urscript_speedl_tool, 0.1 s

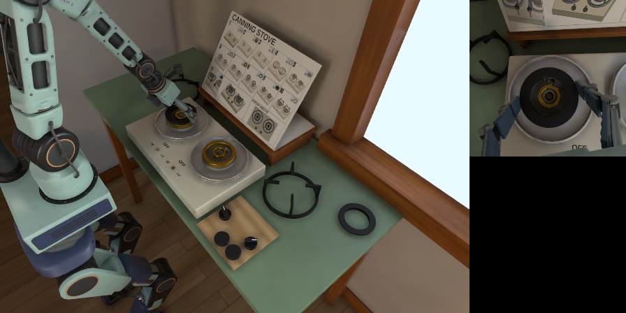R -183 782 896, 26 90 35, 80 0 -60, 108. Base. Camera 895, 1 75 66, 100 -1 0

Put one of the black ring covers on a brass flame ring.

speedl(in_tool([0.000, 0.000, 0.000, 0.00, 0.00, 0.00]), a=5)
rq_move(73)
set_base([0.000, 0.000, 0.00])
